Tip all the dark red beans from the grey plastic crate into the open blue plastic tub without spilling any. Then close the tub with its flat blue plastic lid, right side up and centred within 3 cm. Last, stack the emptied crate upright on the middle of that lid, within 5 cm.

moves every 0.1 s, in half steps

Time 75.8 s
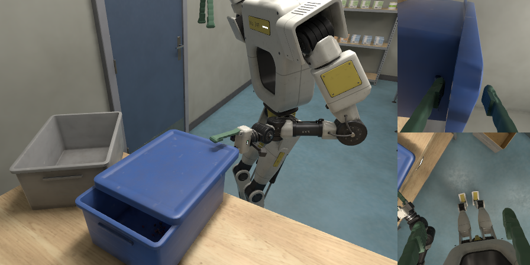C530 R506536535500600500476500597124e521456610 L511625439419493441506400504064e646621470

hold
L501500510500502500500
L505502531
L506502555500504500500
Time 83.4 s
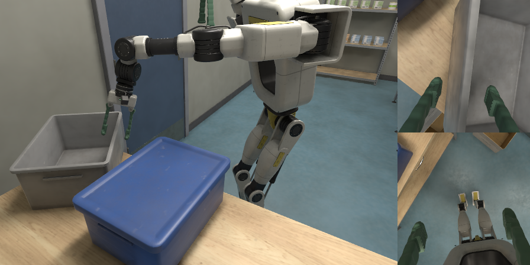C530 R506537535500600500476500597124e521456611 L418631468474594477405471492072e507545473

L499572487501502504500
L500562486
L499548490
L500536492
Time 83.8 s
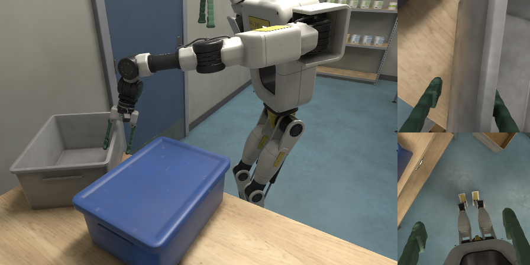C530 R506536535500600500476500597124e521456610 L418645466472593478405470492072e508553472

L500520494
hold
hold
L501500501500500500460
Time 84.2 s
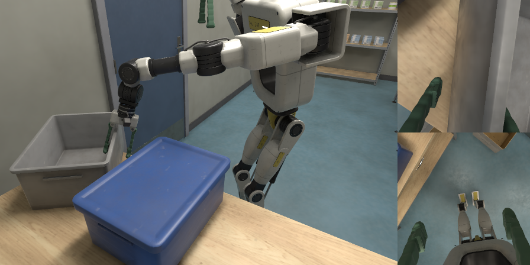C530 R506536535500600500476500597124e521456610 L418648465472593478405469493072e508554472

L500500500500500500460
L500500500500500500460
L499500501500500500460
L500500500500500500460
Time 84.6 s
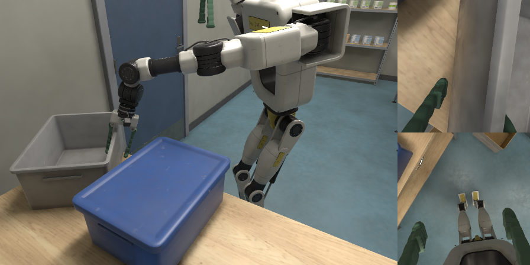C530 R506536535500600500476500597124e521456610 L418648465472593478405469493047e508554472

L500500500500500500460
L500500500500500500467
hold
hold
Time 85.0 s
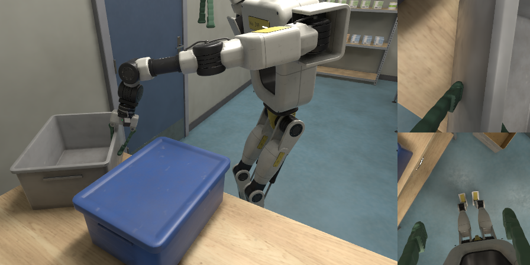C530 R506536535500600500476500597124e521456610 L418648465472593478405470493003e508554472

hold
hold
hold
L499482501
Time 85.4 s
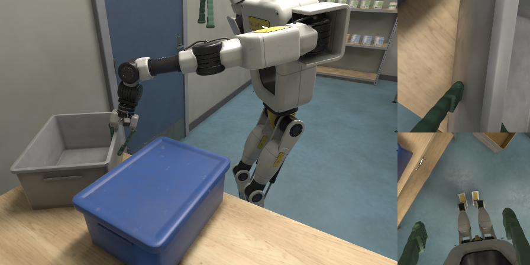C530 R506537535500600500476500597124e521456610 L418648465473594478405471492003e508554473

L499462501500502503500
L499436501500504508500
L501418507498506516500
L504424507497504520500
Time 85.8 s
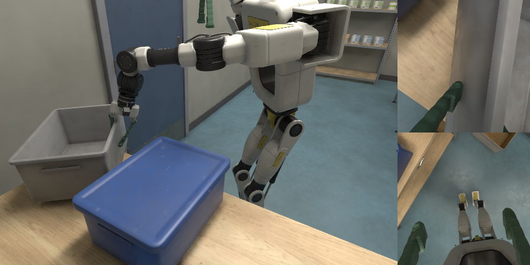C530 R506536535500600500476500597124e521456611 L420636466472593478405470496005e509548466

L506442506498504521500
L503470503
L496484501
hold
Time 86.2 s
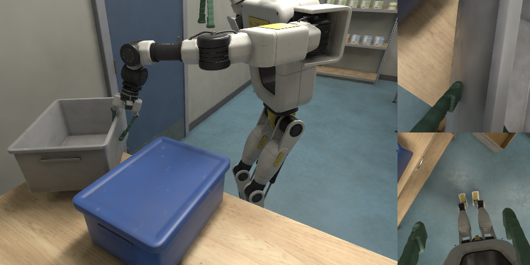C530 R506536535500600500476500597124e521456610 L421631466469593479405468496005e511545458

L494492500497500514500
L496490501497500517500
L500492500497500517500
L500494500500500514500
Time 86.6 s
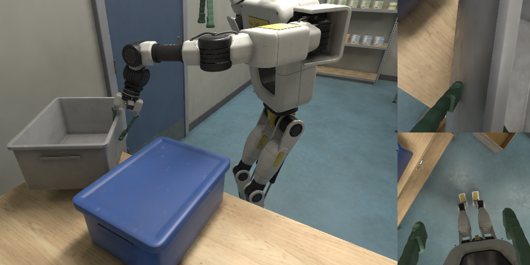C530 R506536535500600500476500597124e521456611 L421631466465591478407464497005e512546456

L497494500
hold
L496492501497500511500
L496492501497500514500
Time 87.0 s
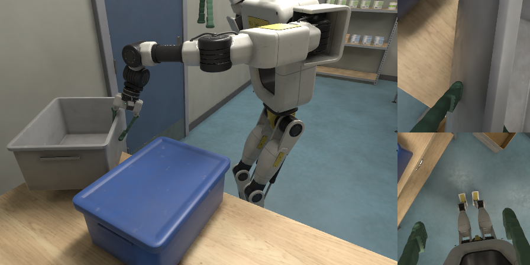C530 R506537535500600500476500597124e521456610 L420631466465591478407464497005e512546455

L499484501
L503466500498502513500
L506440503498502513500
L508414509498504518500
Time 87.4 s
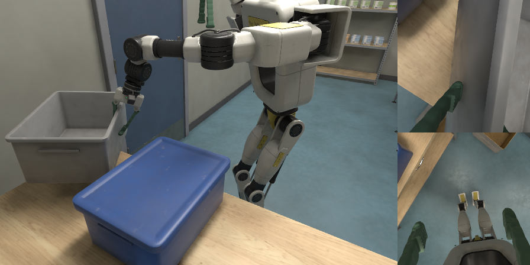C530 R506536535500600500476500597124e521456610 L422623467463590479408462498005e513543453

L513398510498506518500e512430469
L514386506498506516500e514402478
L520384497500506517500e523394469
L534400486498510518500e538410444
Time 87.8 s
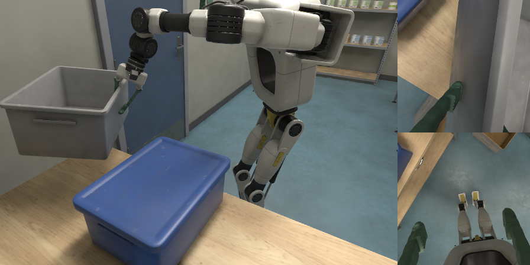C530 R506537535500600500476500597124e521456610 L425601468457588480410457502005e518524447

L550418465498512516500e553422431
L560440441500516514500e569450413
L569462422501516513500
L578482416501516510500
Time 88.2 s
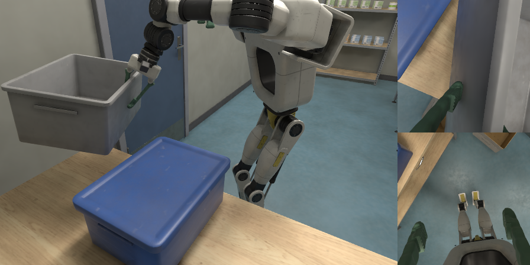C530 R506537535500600500476500597124e521457611 L439592455453587485412454513005e532514430

L575484416500516508500
L570486420500516508500
L570490423501516510500
L569492422501516510500
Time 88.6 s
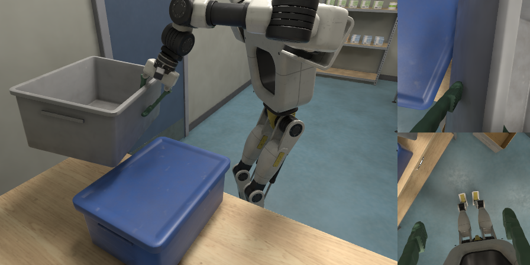C530 R506537535500600500476500597124e521456611 L455591437451587491414455525005e553516412

L569494419501514510500e596514449
L569494416501514507500e593514458
L568492420503514509500e593526460
L570496420503514511500e592534463
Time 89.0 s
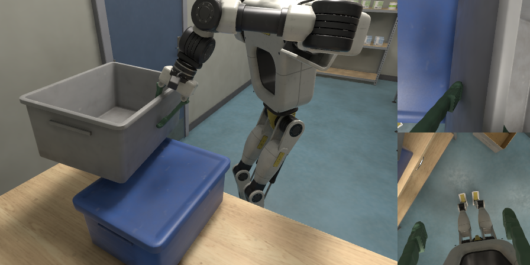C530 R506537535500600500476500597124e521456611 L469592419453588495417458536005e572519403

L572500419501514510500e590532469
L571500418503512509500e580530476
L569498419503512509500e571530481
L566496419503512509500e567526485
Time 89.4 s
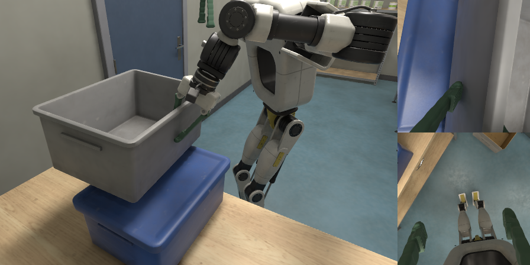C530 R506536535499600500476500597124e522456611 L484593401455589499420460545005e589524398

Re497506500 L568502420501510507500e558526488
L565504423501508507500e547522494
Re496508501 L556510434501508507500e535524493
L535514447501508510500e523512498
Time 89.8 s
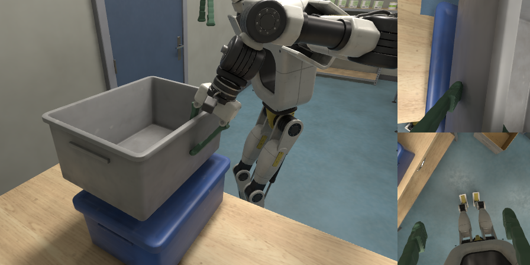C530 R506536535500600500476500597124e523454611 L496594385458591501423463552003e599526397

Re487516498 L536556476503502503500e504528496
L509538489499502504500e493512498
Re487516498 L513552504504500501500e487522496
L493512504e494508497
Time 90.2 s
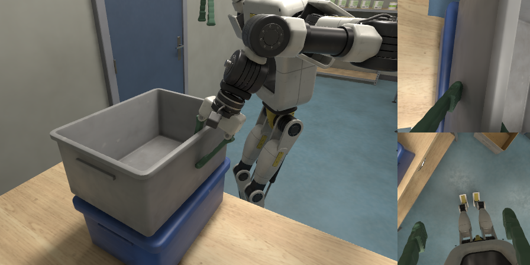C530 R506536535499600500475500597124e523454611 L498602383461592500422467553003e600528397

Le492518497
L510498502
hold
hold
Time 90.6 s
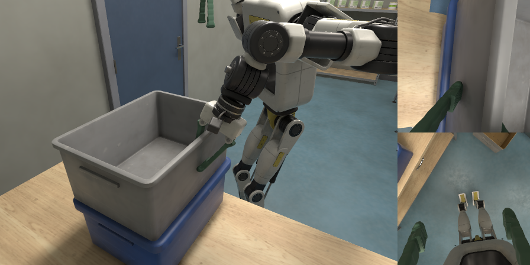C530 R506536535500600500476500597124e521456611 L499602383460592500422466553004e600530397

L499506504504500499540
L497506503504500499540
L497504503506500503540
L501504501504500504540
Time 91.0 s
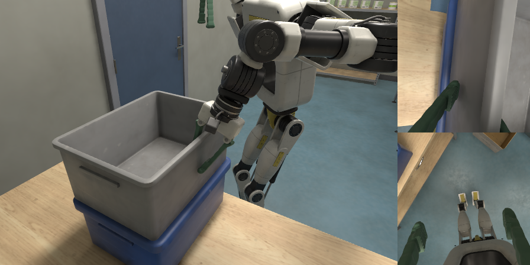C530 R506537535500600500476500597124e521456610 L498603384462592500421468552022e598529397

L503502500503500503540
L503500500503500503540
L501500501501500501529
hold
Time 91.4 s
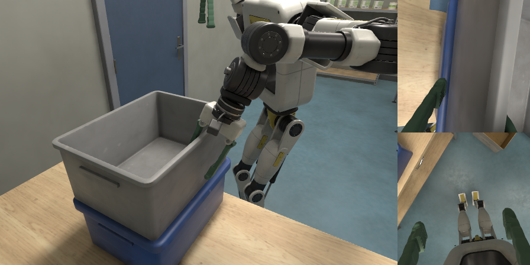C530 R506537535500600500476500597124e521456610 L499603384461592501422466552064e599530397

hold
hold
L503490500499500501500
L506470503496500504500
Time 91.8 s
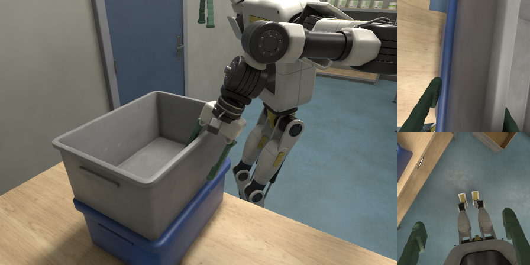C530 R506537535500600500476500597124e521456610 L499602384460592500422466552072e600530397

L508448509490502510500
L511424514486504514500
L515412516483504517500
L518406516481504518500
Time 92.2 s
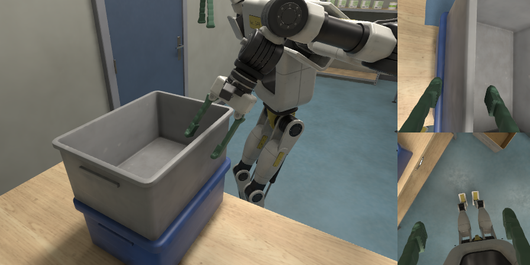C530 R506536535500600500476500597124e521456610 L502585387450586491427464558072e609531397

L517424514486504514500
L511458509493502507500
L506484503497500503500
L501492501499500501500
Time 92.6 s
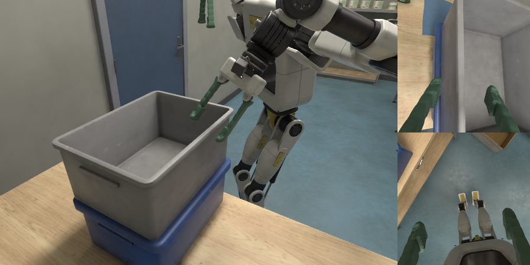C530 R506537535500600500476500597124e521456610 L504577389445583487430463561072e614532397

L503492503
L507492504499500501500
L507492504
L506492503499502501500
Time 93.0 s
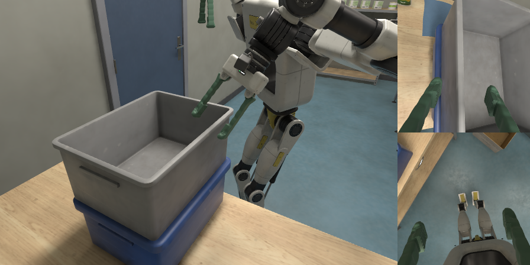C530 R506536535500600500476500597124e521456610 L505575389445582486430463561072e615533397

R500500500 L506492503499502501500
L506492503499500501500
L506492503499500501500
L506492503499500501500
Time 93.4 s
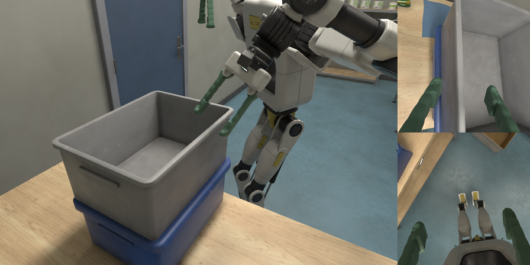C530 R506537535500600500476500597124e521456610 L506573390444581485431463562072e616533397

L506492503499500501500
L506492503497500503500
L504492504
L504492504499502501500
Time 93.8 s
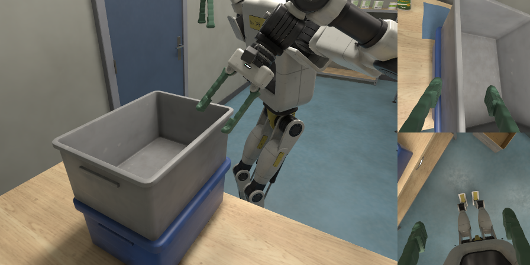C530 R506536535500600500476500597124e521456610 L508572391442580484431463563072e618534398

L504492504
L506492503499500501500
L507492502497500503500
L521494507497500503500
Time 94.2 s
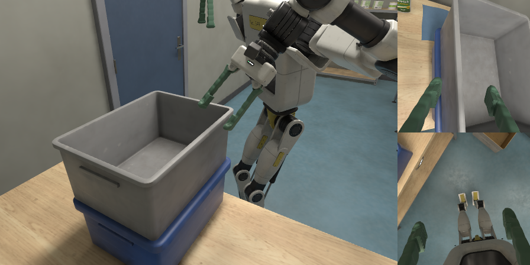C530 R506536535500600500476500597124e521456610 L509570392441579483432463564072e619535398

Re500502500 L541496516497500503500e541508508
L551496521497500503500e556506515
L565494526496502504500e576500521
L591482534493502507500e608496534
